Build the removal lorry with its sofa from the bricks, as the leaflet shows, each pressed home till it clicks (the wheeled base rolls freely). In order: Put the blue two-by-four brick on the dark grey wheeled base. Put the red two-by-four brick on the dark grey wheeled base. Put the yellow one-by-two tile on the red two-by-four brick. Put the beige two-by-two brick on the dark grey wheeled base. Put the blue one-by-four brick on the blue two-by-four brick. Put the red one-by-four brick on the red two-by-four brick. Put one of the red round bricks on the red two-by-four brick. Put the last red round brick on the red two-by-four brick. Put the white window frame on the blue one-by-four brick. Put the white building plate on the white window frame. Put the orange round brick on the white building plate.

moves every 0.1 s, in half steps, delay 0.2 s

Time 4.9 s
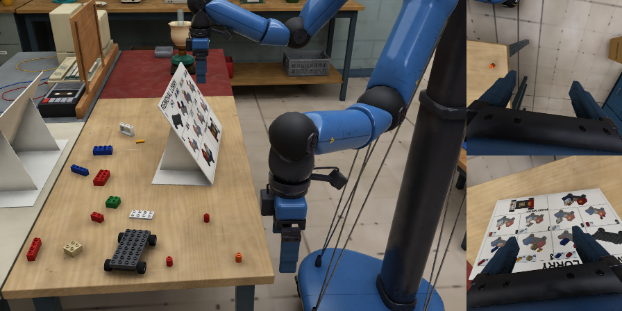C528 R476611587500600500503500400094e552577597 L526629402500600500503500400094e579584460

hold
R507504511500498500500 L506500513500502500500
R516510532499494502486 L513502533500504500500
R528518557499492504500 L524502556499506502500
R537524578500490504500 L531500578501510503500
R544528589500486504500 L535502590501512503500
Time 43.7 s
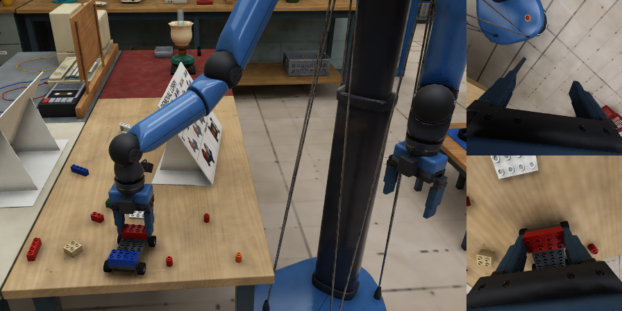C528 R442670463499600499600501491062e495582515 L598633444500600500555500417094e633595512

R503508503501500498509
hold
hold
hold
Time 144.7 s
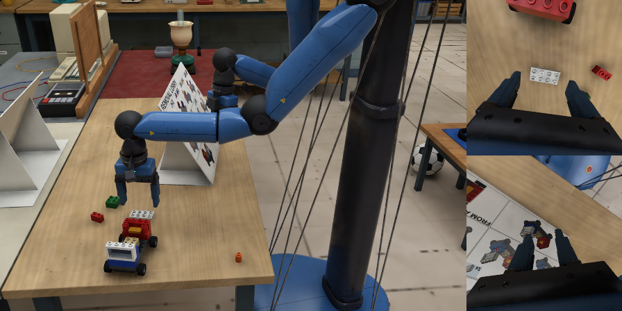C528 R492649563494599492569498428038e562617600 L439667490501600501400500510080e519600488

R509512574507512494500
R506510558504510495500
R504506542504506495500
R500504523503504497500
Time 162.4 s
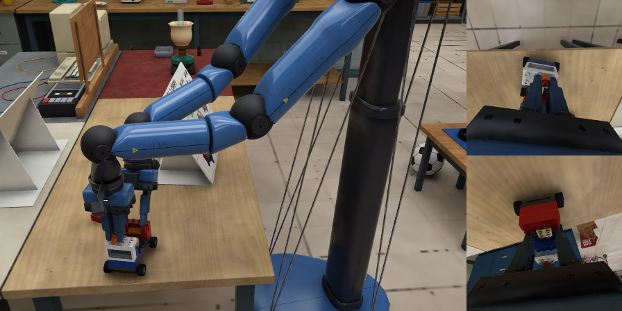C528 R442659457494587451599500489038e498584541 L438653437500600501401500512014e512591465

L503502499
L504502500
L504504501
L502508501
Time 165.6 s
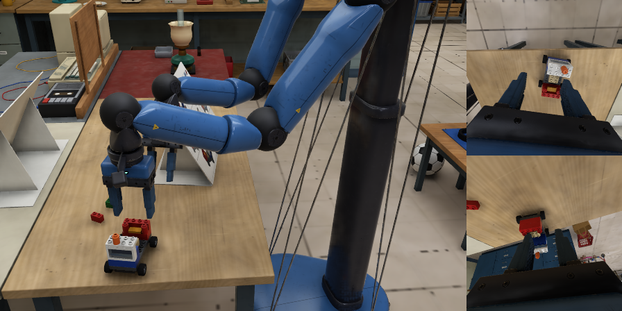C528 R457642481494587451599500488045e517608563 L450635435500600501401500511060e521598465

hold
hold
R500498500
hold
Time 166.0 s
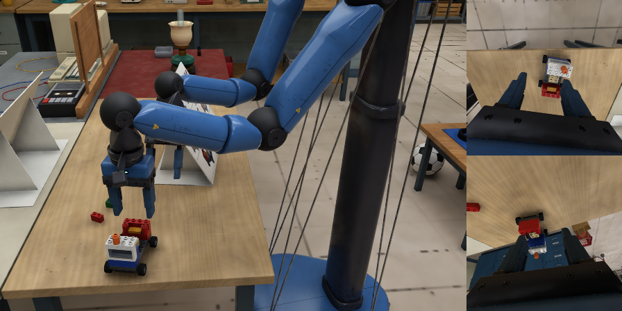C528 R458642482494587451599500488060e518609565 L450635435500600501401500511060e521598465

hold
hold
hold
hold
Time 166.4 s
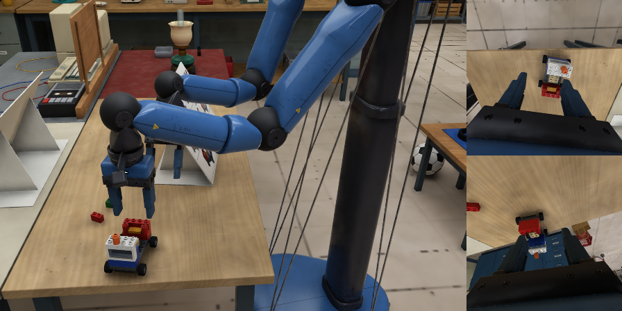C528 R458642482494587451599500488060e518609564 L450635436500600501401500511060e521598465

hold
hold
hold
hold
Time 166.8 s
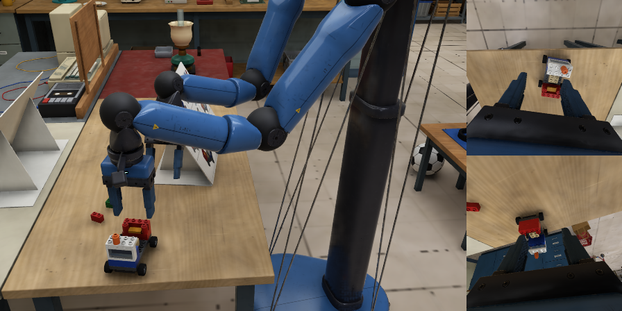C528 R458642482494587451599500488060e518609564 L450635435500600501401500511060e521598465

hold
hold
hold
hold
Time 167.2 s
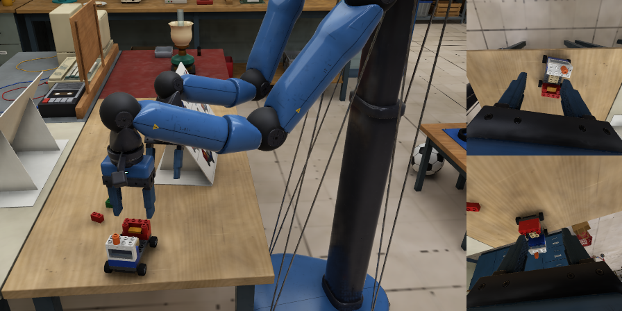C528 R458642482494587451599500488060e518609564 L450635435500600501401500511060e521598465

done
